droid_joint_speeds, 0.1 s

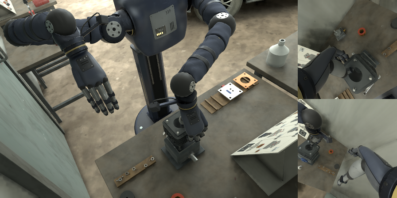R joints 26 111 2 118 104 -73 28, 413 -397 443, 0 0 -100, 100 0 0, 96, tips 15 -12 123, 21 106 124, 4 106 125, -13 107 122, -28 104 102. L joints 90 -21 -92 47 79 -85 59, 523 -197 203, -40 12 -91, -90 12 41, 25, tips 21 -30 124, 22 -71 126, 4 -69 127, -13 -63 121, -27 -63 109. Torso joints 693. Base. Camera 894 -457 894, -63 25 -74, 52 84 -16

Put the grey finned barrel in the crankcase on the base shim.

[0.01, 0.00, -0.01, 0.00, 0.00, 0.00, 0.00, 0.00, 0.000, 0.000, 0.000, 0.000, 0.000, 0.000, 0.000, 0.000, 0.000, 0.000, 0.000, 0.000, 0.000, 0.000, 0.000, -0.04, 0.00, -0.02, 0.01, -0.02, 0.03, 0.02, 0.89, 0.000, 0.000, 0.000, 0.000, 0.000, 0.000, 0.000, 0.000, 0.000, 0.000, 0.000, 0.000, 0.000, 0.000, 0.000, 0.000, 0.000, 0.000, 0.00]
